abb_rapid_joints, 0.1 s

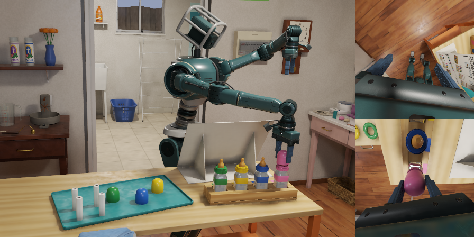R joints 87 33 -92 37 -88 86 128, 622 -381 169, 0 0 -100, -82 57 0, 51. L joints 115 30 -82 73 -73 115 -131, 494 176 458, 0 0 -100, 0 -100 0, 110. Torso joints 487. Base. Camera 916 -1865 689, -46 86 -25, 88 48 3
T_ROB_R: MoveAbsJ [87.3,32.8,-92.4,36.6,-88.3,85.7,128.5], vmax, fine, tool0;
T_ROB_R: g_MoveTo 51.1;
T_ROB_L: MoveAbsJ [115.2,29.7,-82.3,73.0,-73.4,115.1,-131.3], vmax, fine, tool0;
T_ROB_L: g_MoveTo 110.0;
Set_torso [486.6];
Set_base [0.0,0.0,0.0];

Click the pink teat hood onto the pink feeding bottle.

T_ROB_R: MoveAbsJ [87.1,32.8,-92.4,36.5,-88.3,85.5,128.4], vmax, fine, tool0;
T_ROB_R: g_MoveTo 39.6;
Set_base [-0.2,-0.1,0.0];
